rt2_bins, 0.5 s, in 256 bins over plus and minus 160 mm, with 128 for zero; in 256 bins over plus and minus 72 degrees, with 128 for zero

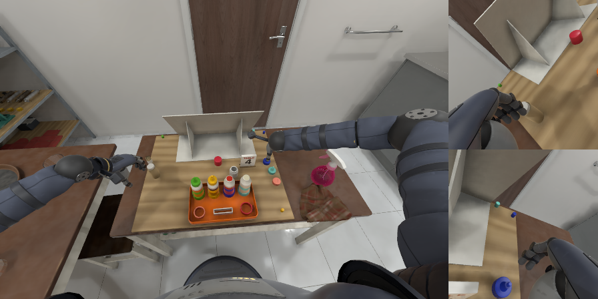R 585 -265 91, -1 0 -100, 88 -47 -1, 56, tips 15 12 124, 24 82 126, 6 83 126, -10 40 66, -21 39 59. L 479 302 151, -1 0 -100, -92 38 1, 60, tips 15 -9 124, 21 -84 125, 4 -85 125, -12 -85 121, -28 -87 109. Base. Camera 127 -7 701, 63 -6 -77, -9 -100 0

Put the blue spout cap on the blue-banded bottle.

0 129 128 111 128 128 128 108 128 128 128 128 128 128 128 128 128 128 128 128 128 128 128 128 128 128 128 128 128 94 128 128 128 128 128 128 128 128 128 128 128 128 128 128 128 128 128 128
